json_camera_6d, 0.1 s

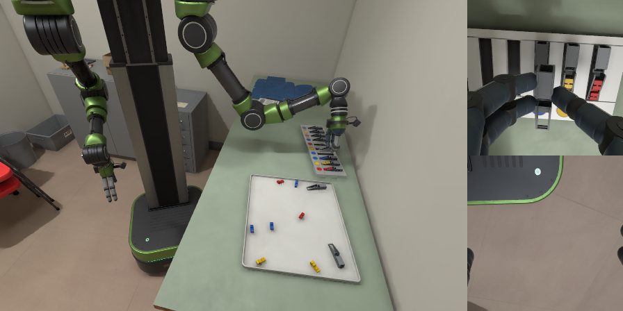R -559 154 1108, 3 86 50, 34 47 -82, 126, tips 0 -75 146, 12 74 147, -12 74 147. L 410 -35 993, 6 77 64, -8 64 -76, 11, tips 0 14 145, 12 -15 146, -12 -14 146. Base. Camera 1476, 3 -79 -62
{"right": {"position": [-0.559, 0.154, 1.108], "rotation": [0.941, -0.199, 0.275, 0.338, 0.465, -0.818], "gripper": 0.126, "thumb": [0.000, -0.075, 0.146], "index": [0.012, 0.074, 0.147], "middle": [-0.012, 0.074, 0.147]}, "left": {"position": [0.410, -0.035, 0.993], "rotation": [0.995, 0.002, -0.104, -0.081, 0.642, -0.763], "gripper": 0.011, "thumb": [0.000, 0.014, 0.145], "index": [0.012, -0.015, 0.146], "middle": [-0.012, -0.014, 0.146]}, "base": [0.000, 0.000, 0.000]}

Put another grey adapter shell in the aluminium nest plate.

{"right": {"position": [-0.559, 0.154, 1.108], "rotation": [0.941, -0.199, 0.275, 0.338, 0.465, -0.818], "gripper": 0.126, "thumb": [0.000, -0.075, 0.146], "index": [0.012, 0.074, 0.147], "middle": [-0.012, 0.074, 0.147]}, "left": {"position": [0.428, -0.037, 1.038], "rotation": [0.998, -0.007, -0.065, -0.044, 0.657, -0.753], "gripper": 0.000, "thumb": [0.000, 0.006, 0.142], "index": [0.012, -0.009, 0.144], "middle": [-0.012, -0.008, 0.144]}, "base": [0.000, 0.000, 0.000]}
